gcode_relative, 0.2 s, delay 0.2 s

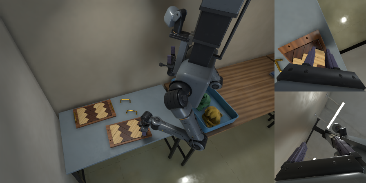R 210 -232 540, 17 13 98, -8 99 -12, 94. L 192 228 78, -1 0 -100, -15 99 0, 34. Camera 5 866 1305, 26 -61 -75, -90 -43 4

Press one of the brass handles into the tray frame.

T1 G91 G1 X-0.5 Y-0.6 Z0.0 A0.0 B0.0 C-0.1 S94.0
T2 G91 G1 X0.7 Y-0.3 Z0.0 A0.0 B0.0 C-0.1 S30.0
